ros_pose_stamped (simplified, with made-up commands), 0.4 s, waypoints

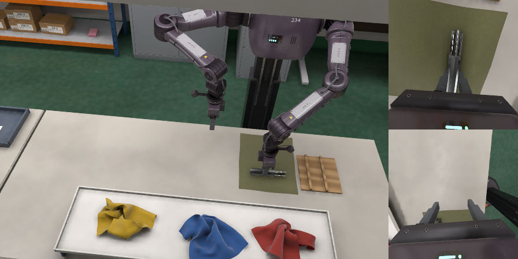R 378 -270 1003, 0 0 -100, -100 0 0, 70. L 488 -16 831, 0 0 -100, 100 3 0, 24. Base. Camera 1524 -283 2130, -69 -4 -72, -9 100 3
right_pose: {position: {x: 0.3784, y: -0.2698, z: 1.0029}, orientation: {x: -0.707, y: 0.707, z: -0.001, w: 0.001}}
right_gripper: {position: 0.0699}
left_pose: {position: {x: 0.4880, y: -0.0157, z: 0.8311}, orientation: {x: -0.695, y: -0.719, z: -0.001, w: 0.002}}
left_gripper: {position: 0.0238}
base: {forward: 0.0000, left: 0.0000, turn_left: 0.000}

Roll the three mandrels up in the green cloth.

right_pose: {position: {x: 0.3784, y: -0.2698, z: 1.0030}, orientation: {x: -0.707, y: 0.707, z: -0.001, w: 0.001}}
left_pose: {position: {x: 0.4872, y: -0.0158, z: 0.8311}, orientation: {x: -0.695, y: -0.719, z: -0.001, w: 0.001}}
left_gripper: {position: 0.0278}
base: {forward: 0.0001, left: 0.0000, turn_left: 0.000}
